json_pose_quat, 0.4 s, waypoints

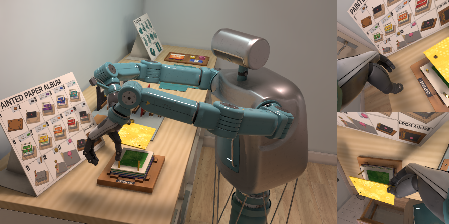R 588 43 136, -36 92 -16, 5 -15 -99, 0, tips 15 41 123, 21 52 125, 6 53 125. L 703 261 121, -19 6 -98, -93 30 20, 50, tips 15 -14 124, 21 -79 125, 4 -79 125. Base. Camera 933 1384 717, -32 -88 -35, -95 31 9
{"right": {"position": [0.588, 0.043, 0.136], "rotation": [0.636, -0.749, -0.137, 0.121], "gripper": 0.000, "thumb": [0.015, 0.041, 0.123], "index": [0.021, 0.052, 0.125], "middle": [0.006, 0.053, 0.125]}, "left": {"position": [0.703, 0.261, 0.121], "rotation": [0.060, 0.587, -0.803, -0.083], "gripper": 0.050, "thumb": [0.015, -0.014, 0.124], "index": [0.021, -0.079, 0.125], "middle": [0.004, -0.079, 0.125]}, "base": [0.000, 0.000, 0.000]}

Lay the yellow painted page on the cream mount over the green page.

{"right": {"position": [0.601, 0.073, 0.125], "rotation": [0.646, -0.742, -0.127, 0.127], "gripper": 0.001, "thumb": [0.019, 0.075, 0.104], "index": [0.019, 0.028, 0.112], "middle": [0.005, 0.041, 0.118]}, "left": {"position": [0.702, 0.260, 0.121]}, "base": [0.000, 0.000, 0.001]}
